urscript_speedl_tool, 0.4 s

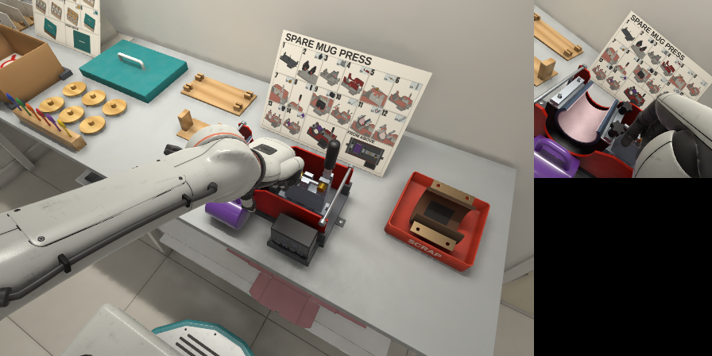R -20 573 377, -1 100 0, 50 0 87, 45, tips 21 21 177, 21 112 178, 9 62 105, -14 57 94, -30 56 85. Base. Camera 730, -1 81 58, 100 2 0

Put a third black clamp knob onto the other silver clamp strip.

speedl(in_tool([0.176, -0.018, -0.049, 0.00, 0.00, 0.00]), a=5)
rq_move(204)
set_thumb([0.000, 0.025, 0.000])
set_index([0.001, -0.025, 0.000])
set_middle([0.000, 0.000, 0.000])
set_ring([0.000, 0.000, 0.000])
set_little([0.000, 0.000, 0.000])
set_base([0.000, 0.000, 0.000])
